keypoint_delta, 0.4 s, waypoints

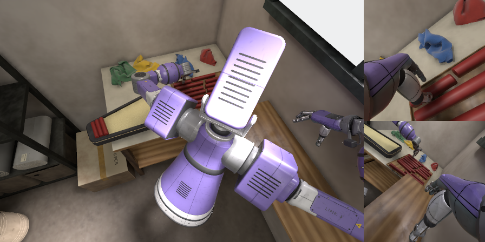R 500 634 325, 0 100 0, -43 0 90, 96, tips 15 -12 123, 21 106 124, 4 106 125, -13 107 122. L 5 953 899, 1 100 -1, 30 -1 -95, 17, tips 15 -25 124, 15 -70 125, 6 -44 74, -10 -40 66. Base. Camera 1006, 0 86 51, 100 0 0

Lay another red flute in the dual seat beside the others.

R500500500 L502512497499501507501500499t500500500i500502500m501500500r500500500 B500500500
